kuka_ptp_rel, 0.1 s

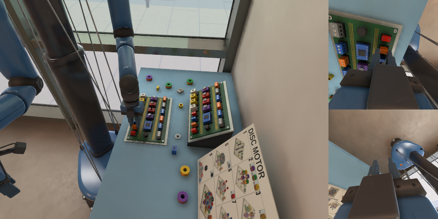R joints 40 -5 116 0 -112 51, 323 -418 187, 0 0 -100, -100 1 0, 30. L joints -36 -16 101 1 -80 -17, 292 60 44, 6 -6 -100, -79 -61 -1, 21. Torso joints 827. Base. Camera 817 -278 761, -49 50 -72, 72 70 0

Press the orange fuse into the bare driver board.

L: GRIP(11.2)
